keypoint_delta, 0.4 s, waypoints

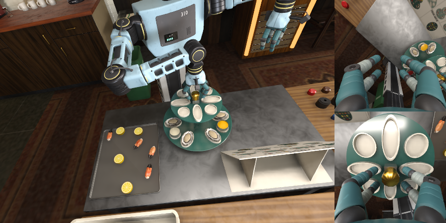R 49 560 554, 0 100 0, -100 0 -1, 49, tips 19 -32 130, 19 33 130, -19 33 130, -19 -32 130. L 376 421 662, -1 100 0, -65 0 -76, 41, tips 18 29 131, 19 -28 132, -19 -28 131, -19 29 131. Base. Camera 824, -12 77 63, 99 15 0

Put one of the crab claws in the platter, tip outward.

R500498499495499500504499500t499500500i500498501m500498501r500501501 L500500500497500496503500503i500500500m500500500r500499500 B500500500
